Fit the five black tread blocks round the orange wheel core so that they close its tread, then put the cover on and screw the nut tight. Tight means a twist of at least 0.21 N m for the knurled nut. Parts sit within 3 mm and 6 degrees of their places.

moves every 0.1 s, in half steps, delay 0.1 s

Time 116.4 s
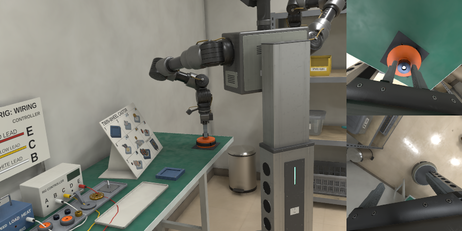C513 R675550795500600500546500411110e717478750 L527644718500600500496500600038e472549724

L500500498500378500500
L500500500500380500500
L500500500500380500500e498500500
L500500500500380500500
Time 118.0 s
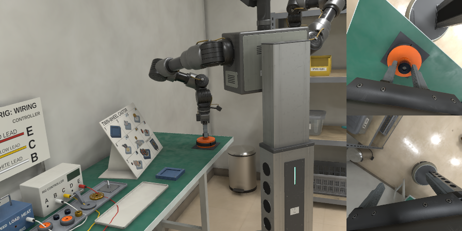C513 R675550795500600500546500411110e717478750 L527644718500600500507500400038e471550724

L500500500500396500500
L500500500500424500500e500496502
L500500498500454500500
L500498500500478500500
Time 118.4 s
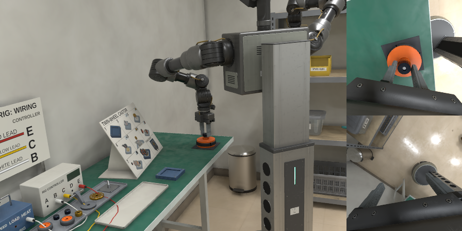C513 R675550795500600500546500411110e716478750 L527644718500600500564500423038e472550724

hold
L500500500
L500500498500502500462
hold
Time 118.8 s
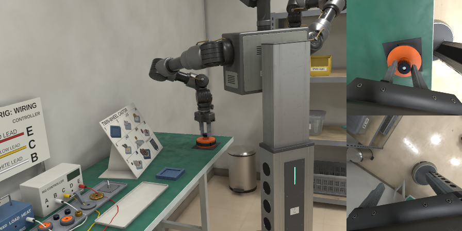C513 R675550795500600500546500411110e716478750 L527644718500600500568500427038e472550724

L500500500
hold
hold
hold
L500502500500508500500
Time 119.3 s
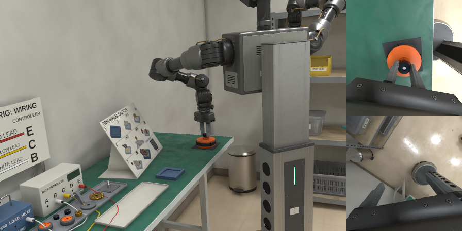C513 R675550794500600500546500411110e716478750 L527644718500600500568500426030e472550724

L500506500500522500500
L500508500500552500500
L500508500500584500500
L500508500500608500500
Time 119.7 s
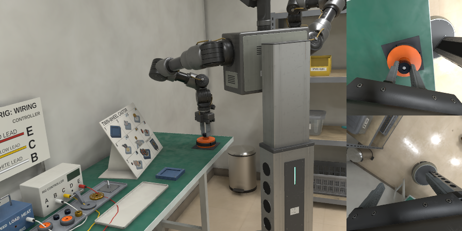C513 R675550794500600500546500411110e716478750 L527644718500600500556500417030e472550724

L500508500500620500500e502502500
L500508500500622500500
L500508500500622500500
L500508500500620500500
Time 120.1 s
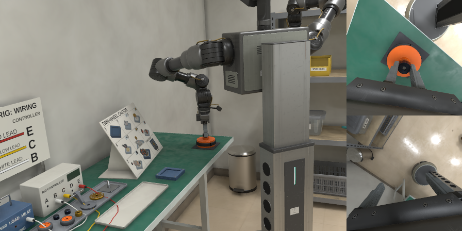C513 R675550794500600500546500411110e717478750 L527644718500600500486500401030e472550724

L500508500500622500500e502504502
L500508500500620500500
L500508500500622500500
L500508500500622500500e500502500
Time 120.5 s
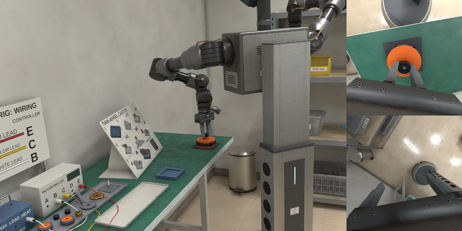C513 R675550794500600500546500411110e716478750 L527644718500600500420500440030e472550724

L500508500500624500500
L500508500500622500500
L502508500500622500500
L502508500500620498500e502504500
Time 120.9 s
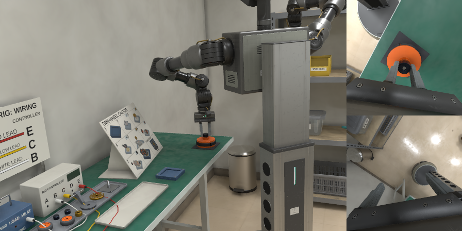C513 R675550794500600500546500411110e717478750 L527644718500600500401500516030e472549724

L502508500500622498500
L502506500500622500500
L502506500500622500500
L502506500500622498500
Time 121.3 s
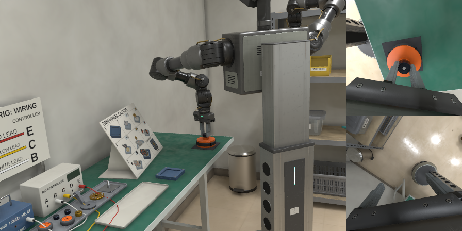C513 R675550794500600500546500411110e716478750 L527644718500600500441500581030e472549725

L502506500500620498500e500502498
L502506500500624498500
L502506500500622498500
L502506500500620498500
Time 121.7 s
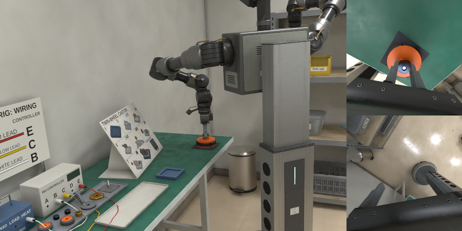C513 R675550794500600500546500411110e716478750 L527644718500600500517500599030e472549725

L502506500500622498500e500502500
L502504500500606498500
L502502498500578498500
L500500498500548498500
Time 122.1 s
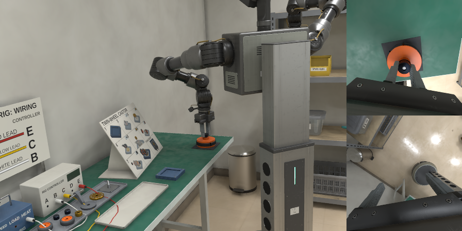C513 R675550794500600500546500411110e716478749 L527644718500600500580500560030e473548725

hold
L500500498500508498500
hold
hold
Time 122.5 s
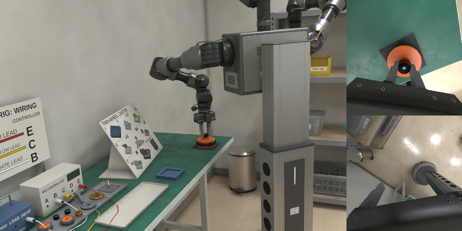C513 R675550795500600500546500411110e716478749 L527644718500600500591500541030e473549725

L500500498500500498515
L500500498500500498508
hold
hold
L502500500500498500500
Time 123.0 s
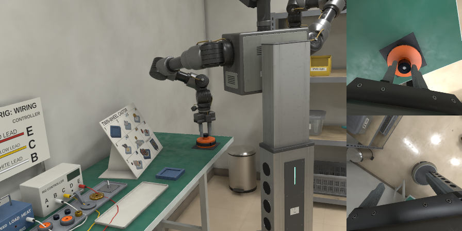C513 R675550795500600500546500411110e716478749 L527644718500600500591500541038e472549725

L502500502500484500500
L502500502500466500500
L500500500500432500500
L500500500500402500500e500498500
